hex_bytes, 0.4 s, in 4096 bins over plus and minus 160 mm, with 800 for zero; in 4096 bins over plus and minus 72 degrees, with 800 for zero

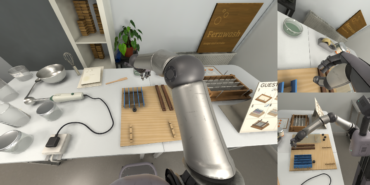R 41 427 513, 0 100 0, 66 0 75, 18, tips 13 24 105, 20 55 105, 5 55 105, -8 34 56. Base. Head -6 49. Camera 564, 0 75 66, 100 0 0

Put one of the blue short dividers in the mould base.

802800801800800800C7680080080080080080080080080080080080080DABC800800800
